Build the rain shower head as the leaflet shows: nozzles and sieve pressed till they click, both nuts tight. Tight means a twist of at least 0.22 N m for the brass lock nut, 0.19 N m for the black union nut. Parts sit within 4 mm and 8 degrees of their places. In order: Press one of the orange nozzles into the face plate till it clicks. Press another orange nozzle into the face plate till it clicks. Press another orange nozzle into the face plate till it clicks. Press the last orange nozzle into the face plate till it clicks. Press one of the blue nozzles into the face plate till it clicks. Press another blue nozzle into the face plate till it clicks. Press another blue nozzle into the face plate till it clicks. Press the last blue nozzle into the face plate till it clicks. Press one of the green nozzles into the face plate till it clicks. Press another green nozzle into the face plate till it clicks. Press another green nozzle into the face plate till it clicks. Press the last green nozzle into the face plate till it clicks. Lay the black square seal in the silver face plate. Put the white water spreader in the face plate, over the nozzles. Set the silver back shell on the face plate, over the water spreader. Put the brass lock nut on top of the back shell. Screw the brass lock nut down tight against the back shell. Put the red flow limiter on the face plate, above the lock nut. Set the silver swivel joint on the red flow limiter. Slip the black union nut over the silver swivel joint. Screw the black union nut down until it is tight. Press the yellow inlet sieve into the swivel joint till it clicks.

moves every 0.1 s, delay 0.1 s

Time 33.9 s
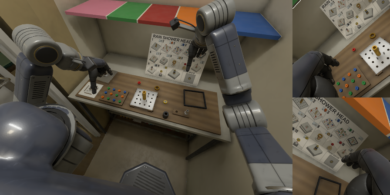C553 R550576364500600500539500592096t515488623i521606624m504606625r487607622l472604602e575578293 L454583339500600500461500408072t515512623i515394624m506456575r490460566l478461560e395589295

R501480499e500480500 L500479498e500480500
R501480498e500481500 L501480498e500480500
R501482498e500482499 L501481498e500481498
R500486498e501485498 L501486498e501486496
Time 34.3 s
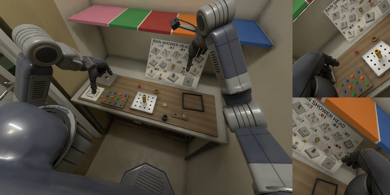C553 R553576360500600500538500592096t515488623i521606624m504606625r487607622l472604602e578578289 L456583334500600500461500408072t515512623i515394624m506456575r490460566l478461560e398590289

hold
hold
hold
L500498499
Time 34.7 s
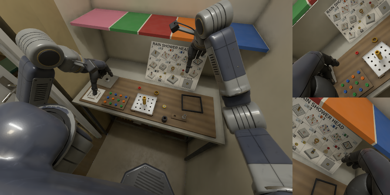C553 R548580362500600500539500592096t515488623i521606624m504606625r487607622l472604602e573581291 L452587336500600500461500408072t515512623i515394624m506456575r490460566l478461560e393593291

hold
hold
hold
L499502499499500500500
L498505499
